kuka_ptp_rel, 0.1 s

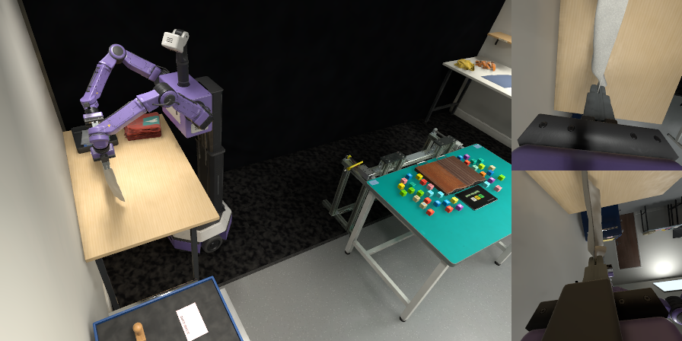R joints 130 29 34 99 50 -42 77, 548 -11 1126, 13 90 -41, -99 14 -1, 2. L joints 141 7 0 75 30 -81 98, 586 252 1119, -3 -20 -98, -99 14 0, 2. Torso joints 810. Base. Camera 795 1629 2219, -48 -59 -65, -81 57 8

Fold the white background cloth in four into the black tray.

R: GRIP(0.0)
L: GRIP(0.0)
